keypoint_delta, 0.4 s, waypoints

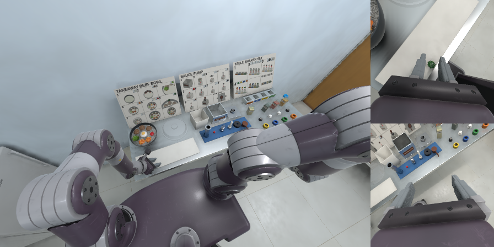R 391 584 265, 7 75 66, 99 -1 -10, 94. L -178 826 274, 40 81 43, 73 0 -68, 33. Base. Camera 885, 0 83 56, 100 0 0

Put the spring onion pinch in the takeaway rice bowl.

R500500500 L502532500
